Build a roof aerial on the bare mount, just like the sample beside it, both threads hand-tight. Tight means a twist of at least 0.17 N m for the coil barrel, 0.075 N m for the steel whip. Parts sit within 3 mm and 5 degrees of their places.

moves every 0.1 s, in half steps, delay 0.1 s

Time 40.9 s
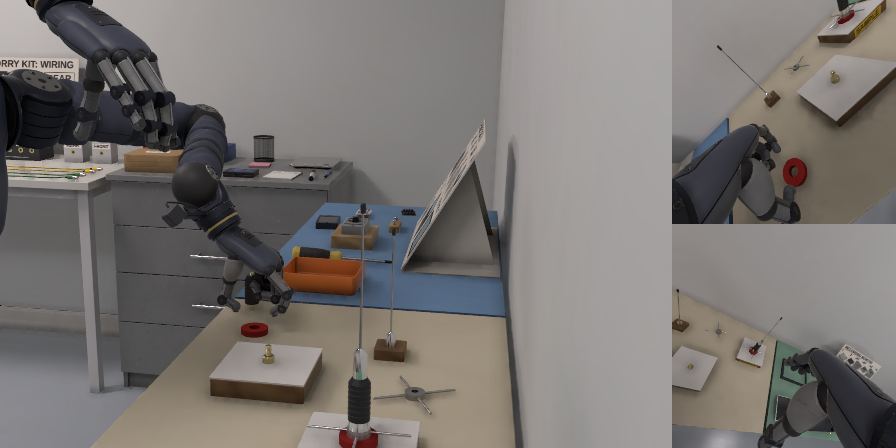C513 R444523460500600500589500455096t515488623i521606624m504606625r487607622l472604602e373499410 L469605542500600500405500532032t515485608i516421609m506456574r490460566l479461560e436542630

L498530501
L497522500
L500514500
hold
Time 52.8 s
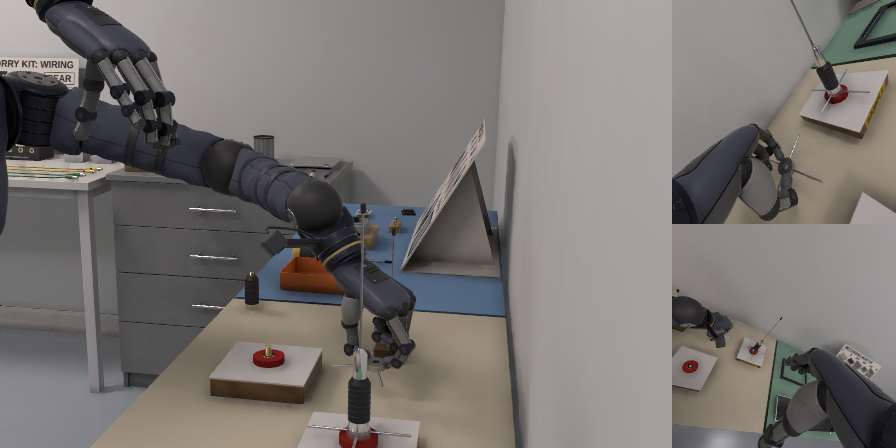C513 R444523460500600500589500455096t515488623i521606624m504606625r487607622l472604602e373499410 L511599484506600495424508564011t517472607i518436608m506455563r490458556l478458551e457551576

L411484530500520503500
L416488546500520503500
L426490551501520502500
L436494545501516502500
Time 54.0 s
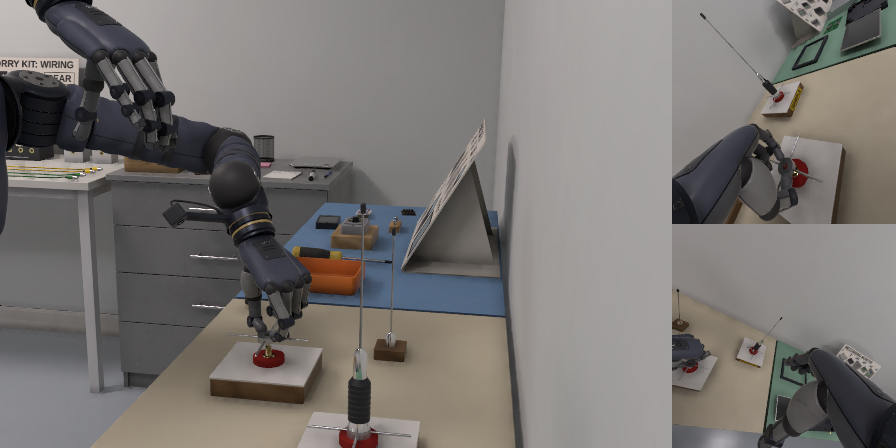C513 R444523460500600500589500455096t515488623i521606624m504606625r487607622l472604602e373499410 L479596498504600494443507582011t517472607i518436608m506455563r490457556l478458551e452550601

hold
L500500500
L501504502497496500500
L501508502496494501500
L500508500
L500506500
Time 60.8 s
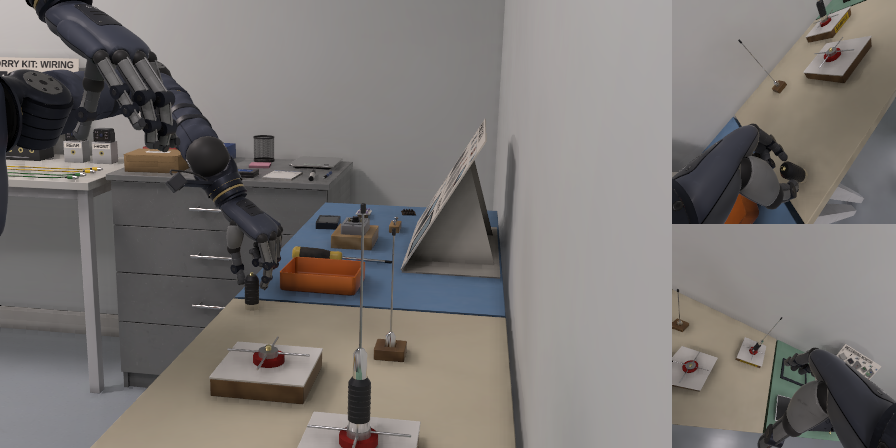C513 R444523460500600500589500455096t515488623i521606624m504606625r487607622l472604602e373499410 L466598570500600500415500553017t515476624i515431625m506456574r490460566l478461559e408522650

Lt500496500i500505500
Lt500495500i500504500
Lt500495500i500505500
Lt500498499i500503499
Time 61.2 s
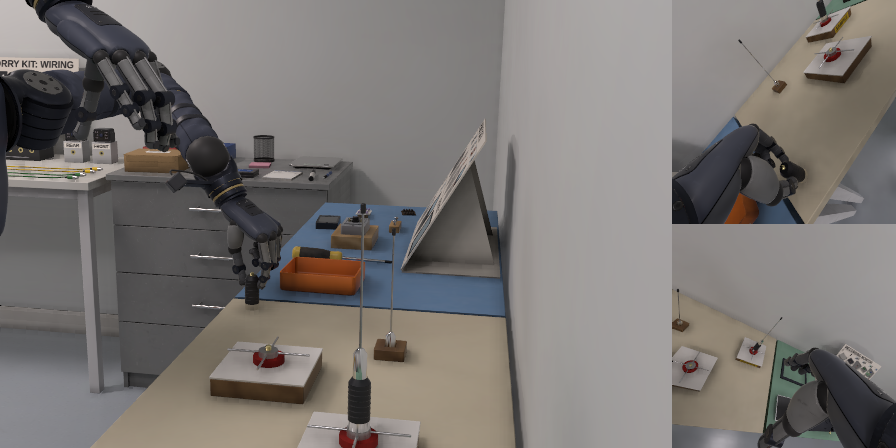C513 R444523460500600500589500455096t515488623i521606624m504606625r487607622l472604602e373499410 L466598570500600500415500553011t515472625i515435626m506456574r490460566l478461559e408522650

Lt500493498i501508498m500500499r500500499l500500499
Lt501487496i502512496m500500497r500500497l501500497
Lt501485496i502513496
Lt501485496i502514496m500500497r500500497l501499497
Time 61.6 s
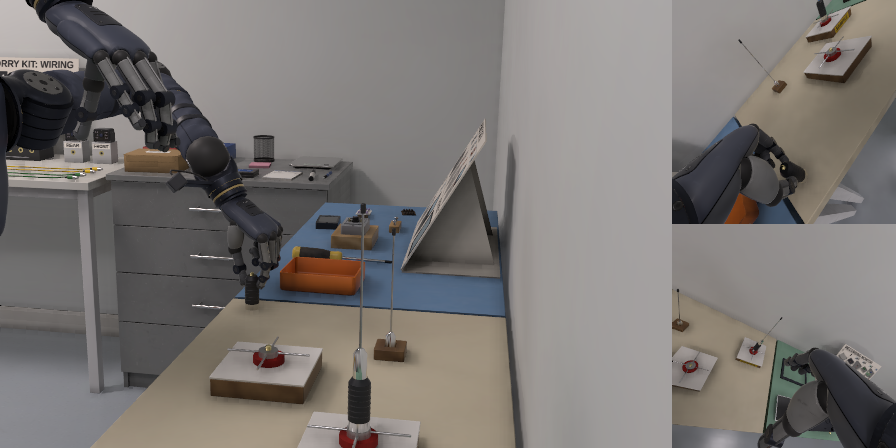C513 R444523460500600500589500455096t515488623i521606624m504606625r487607622l472604602e373499410 L466598570500600500415500553010t515471624i515437625m506456572r490460564l479461558e408522650

Lm500500497r500500497l501499497
Lm500500497
Lm500500497r500500497l500500498
L500498500500498500500
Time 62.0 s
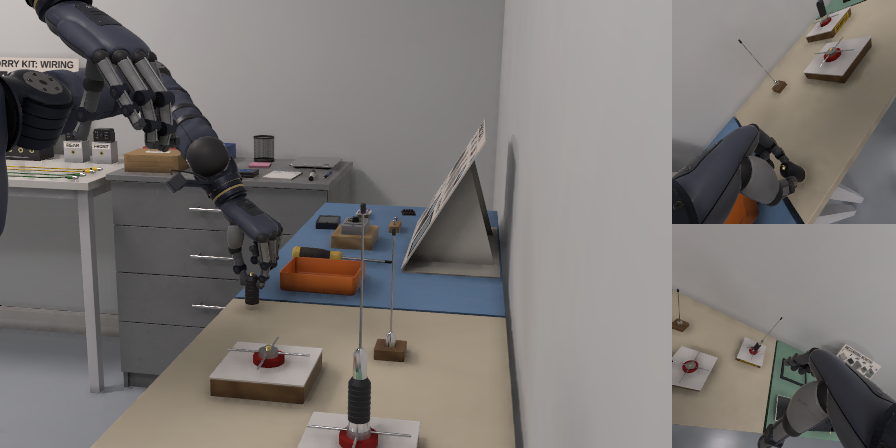C513 R444523460500600500589500455096t515488623i521606624m504606625r487607622l472604602e373499410 L466598570500600500415500553009t515471624i515438625m507456569r490460561l479460554e408522650

L500486500500494500500t502485496m500500497r500499497l500500498
L499470498500492500500
L502454493500486500500
L510446481500480500500m500500497r499499498l500499499
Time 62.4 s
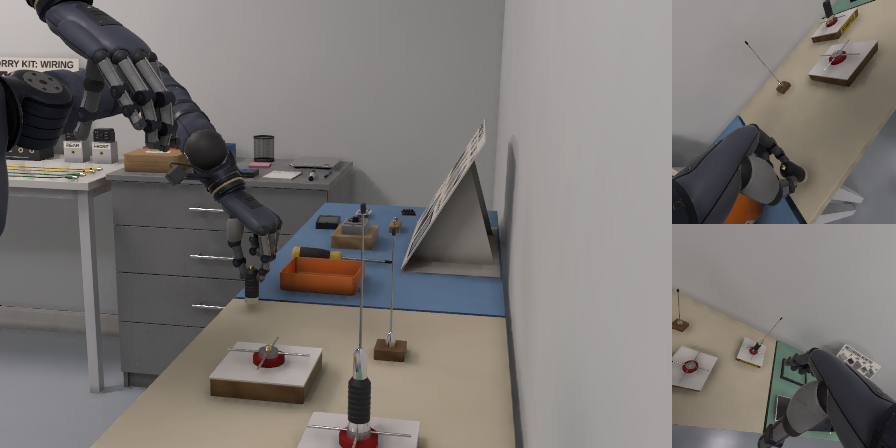C513 R444523460500600500589500455096t515488623i521606624m504606625r487607622l472604602e373499410 L466594570500600500413500548009t515471624i515437625m507456565r490459558l479460552e407522650

L524458454500474500500
L538474430500472500500
L548486414502472499500
L547492409502470499500m500499500r500498499l500499499e617558416
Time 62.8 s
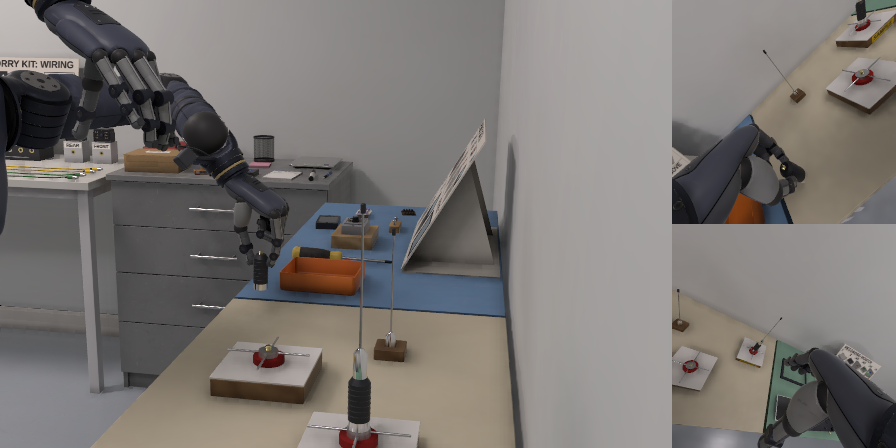C513 R444523460500600500589500455096t515488623i521606624m504606625r487607622l472604602e373499410 L472586559500600500405500531009t515471624i515437625m507456563r490458556l478459551e418528645

L540492407500470500500
L532490404500470500500
L522492401502470499500
L514492400502470499500
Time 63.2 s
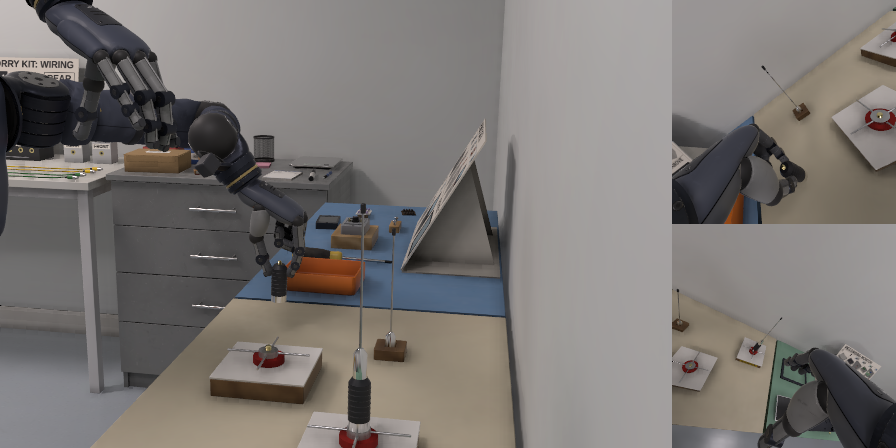C513 R444523460500600500589500455096t515488623i521606624m504606625r487607622l472604602e373499410 L480584539500600500400500509010t515471624i515437625m507455563r490457556l478458550e441540625

L502492399500472500500
L494492399500472500500
L489494402502472499500e539506374
L487494407502472499500e531480381
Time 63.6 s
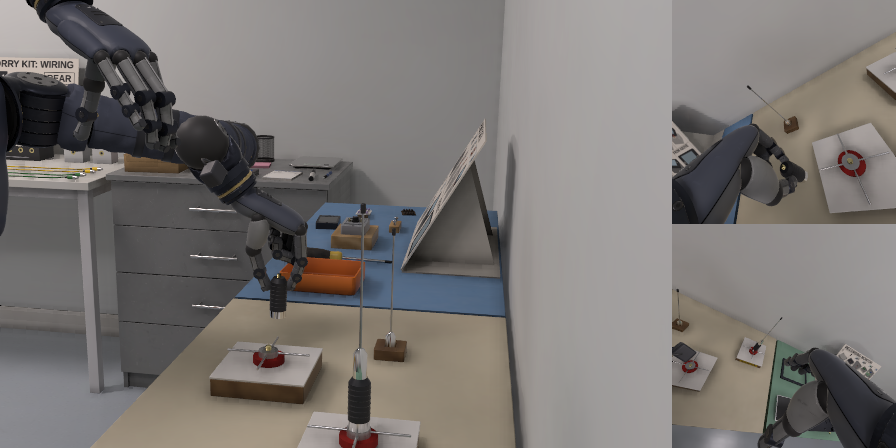C513 R444523460500600500589500455096t515488623i521606624m504606625r487607622l472604602e373499410 L480583517499600500401499487010t515471624i515437625m507455563r490457556l478458550e455546597

L492498421500476500500e522464404
L496502439500482500500e513464424
L498506457499488498500e506474448
L501508473499492498500e503484469
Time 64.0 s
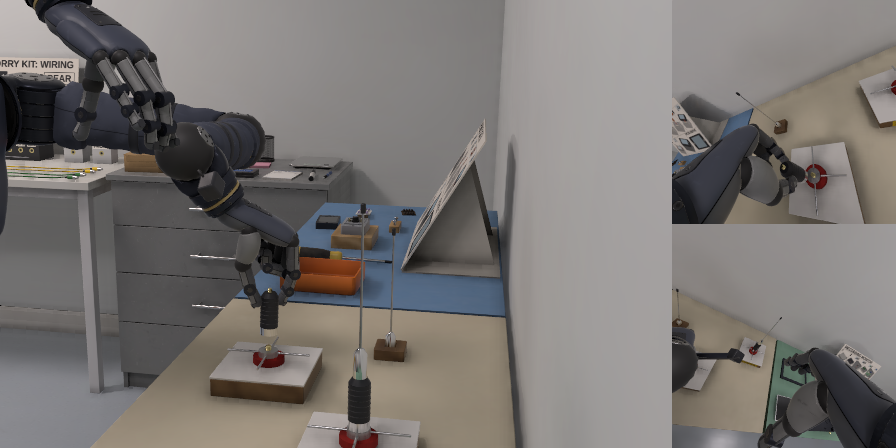C513 R444523459500600500589500455096t515488623i521606624m504606625r487607622l472604602e373499410 L478583501500600501404500471010t515471624i515437625m507455563r490457556l478458550e459540575

L501506489
hold
hold
hold
hold
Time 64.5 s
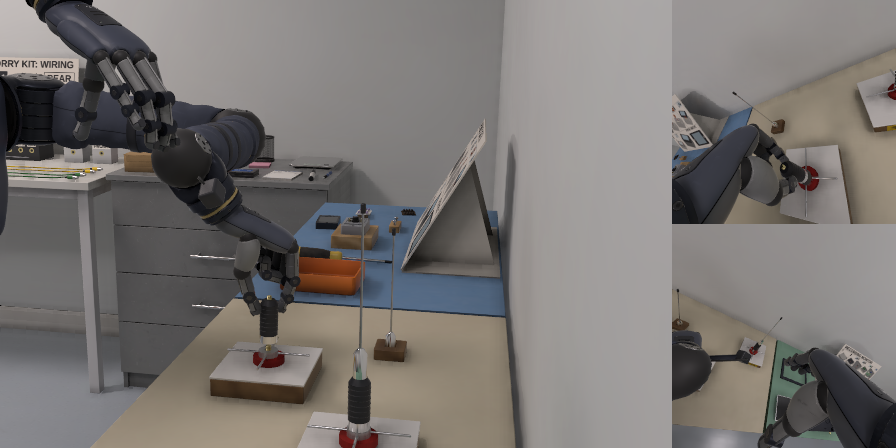C513 R444523460500600500589500455096t515488623i521606624m504606625r487607622l472604602e373499410 L478584499500600500405500468010t515471624i515437625m507455563r490457556l478458550e460538571

L499500498499500498500e500494497
L496504498e501490502
L497504500499500498500
L500504500
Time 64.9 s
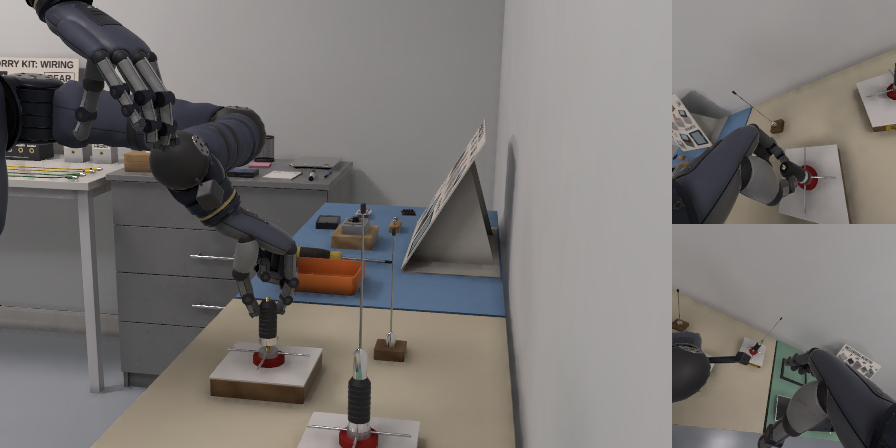C513 R444523460500600500589500455096t515488623i521606624m504606625r487607622l472604602e373499410 L478584498501600500405501468010t515471624i515437625m507455563r490457556l478458550e460537571

L500504500
L500504500
L500502500
L500502500502502499500
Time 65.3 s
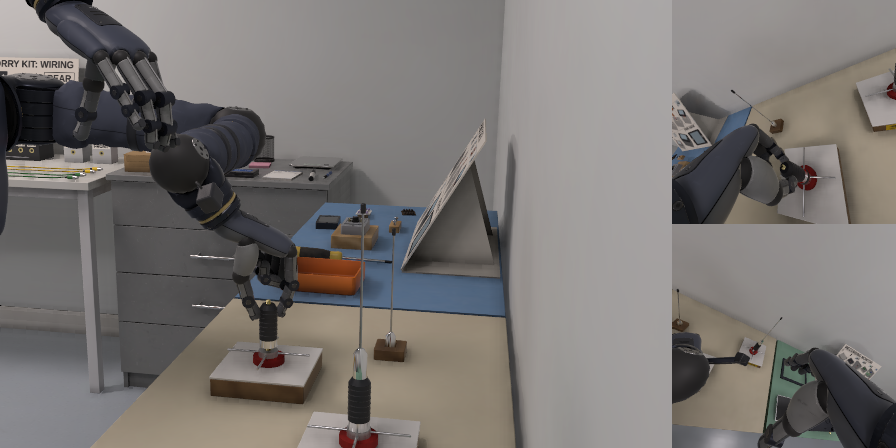C513 R444523460500600500589500455096t515488623i521606624m504606625r487607622l472604602e373499410 L478585498501600499405501468010t515471624i515437625m507455563r490457556l478458550e460538571

L500500500502514499500
L500500500500528500500
L500500500498548501500
L500500500498566501500e497488565
